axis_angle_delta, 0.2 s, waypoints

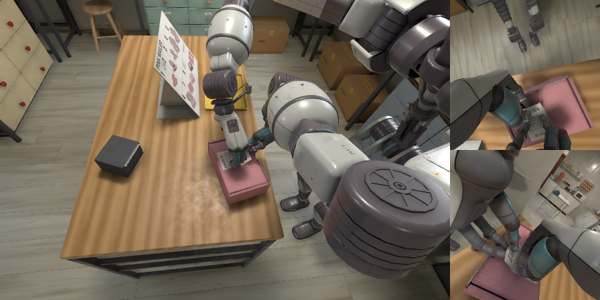R 580 -96 915, 0 2 -100, -4 100 2, 33, tips 23 31 153, 30 84 155, 6 84 154. L 520 -103 922, 74 12 -66, 64 16 75, 7, tips 21 -40 153, 30 -67 155, 5 -67 156. Base. Camera 774 295 1574, -21 -52 -83, -96 29 6

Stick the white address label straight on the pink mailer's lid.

right position: 0.0 -0.1 -0.6; rotation: 1.00 0.02 0.04 0.6; gripper: 3.7; thumb: -0.1 -0.5 0.1; middle: 0.0 0.0 0.0
left position: -0.9 -0.1 0.1; rotation: 0.11 0.66 -0.74 0.2; gripper: 0.5; thumb: 0.0 0.0 0.0; index: -0.1 0.1 -0.1; middle: 0.0 0.3 -0.2
base: 0.0 0.0 0.0
